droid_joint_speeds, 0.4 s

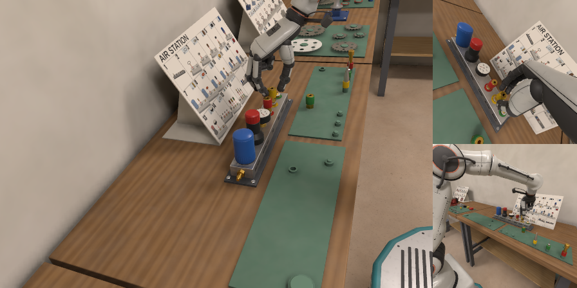R joints 22 14 85 14 70 -84, 664 -122 93, 1 -2 -100, 86 50 0, 28, tips 22 42 176, 33 91 178, 9 91 178, -14 57 94, -30 56 84. Torso joints 249. Base. Camera 396 801 598, 38 -72 -58, -92 -37 -13

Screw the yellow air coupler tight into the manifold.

[0.04, 0.16, -0.21, -0.04, 0.36, -0.48, 0.88, 0.002, 0.014, 0.000, 0.000, -0.017, 0.000, 0.000, -0.017, 0.000, 0.000, 0.000, 0.000, 0.000, 0.000, 0.000, 0.000, 0.000, 0.000, 0.000]
